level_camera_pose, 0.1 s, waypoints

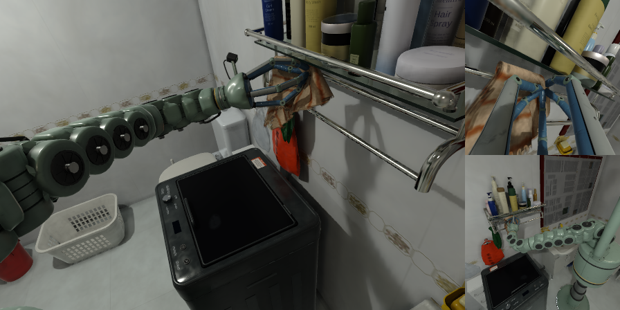R 134 242 606, 98 -16 -7, 1 46 -89, 0, tips 0 -6 189, 14 -5 192, 4 6 188, -2 2 187, -6 -2 188. Camera 1612, -10 59 80, 98 17 0
R533561402598484493501546411000t500500500i500500500m500500500r500500500l500500500

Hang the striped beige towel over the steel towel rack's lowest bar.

R534561402599485493500542409040t500526486i454515472m478469478r520472479l537512478
